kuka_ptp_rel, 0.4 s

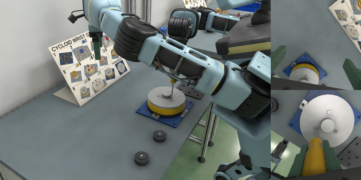R joints 114 7 -80 108 -85 99 -129, 355 37 191, 1 0 -100, 77 -64 1, 27. L joints 133 19 -100 54 -72 100 71, 618 188 301, 0 0 -100, 60 -80 0, 110. Torso joints 448. Base. Camera 12 855 688, 46 -70 -54, -84 -54 0

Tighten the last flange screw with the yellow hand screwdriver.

R: PTP_REL {A1 -0.50, A2 0.08, A3 -0.46, A4 0.13, A5 -0.60, A6 -0.36, A7 -0.05}
R: GRIP(0.3)
L: PTP_REL {A1 -0.03, A2 -0.09, A3 -0.01, A4 -0.18, A5 -0.01, A6 0.02, A7 -0.09}
